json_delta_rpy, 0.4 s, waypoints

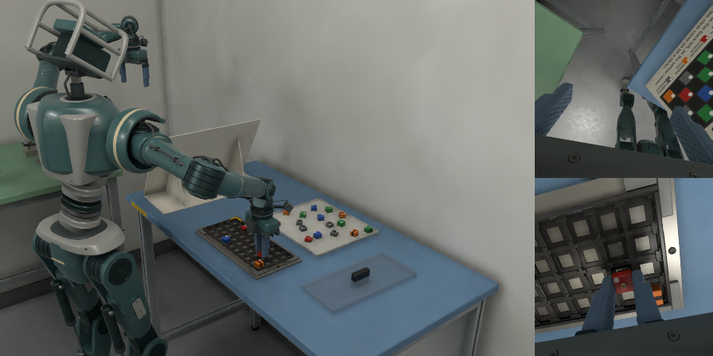R 230 -506 41, 0 0 -100, -33 -94 0, 20. L 479 250 408, 0 0 -100, 0 -100 0, 110. Base. Camera -972 -1333 910, 76 51 -40, 56 -83 0

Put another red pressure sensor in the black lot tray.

{"right": {"position": {"x": 0.5, "y": 2.8, "z": -10.0}, "rotation": {"roll": 0.0, "pitch": 0.0, "yaw": 0.2}, "grip": 0.15}, "left": {"position": {"x": 0.7, "y": 0.9, "z": 0.8}}, "base": {"forward": 0.2, "left": 0.2, "turn_left": 0.0}}
